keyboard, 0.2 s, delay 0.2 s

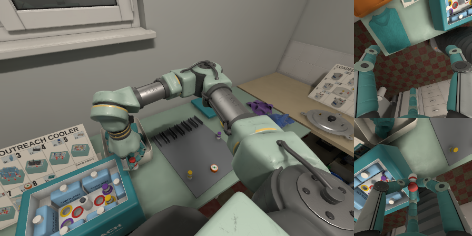R -152 460 297, 2 100 4, 88 0 -48, 15, tips 0 -17 144, 13 8 144, -13 7 144. L -604 189 -67, 0 100 0, 79 0 62, 142, tips 0 82 147, 71 -41 147, -71 -41 147. Base. Head -38 41. Camera 730, 0 66 75, 100 0 0

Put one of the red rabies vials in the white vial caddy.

R> a17 s10 x15
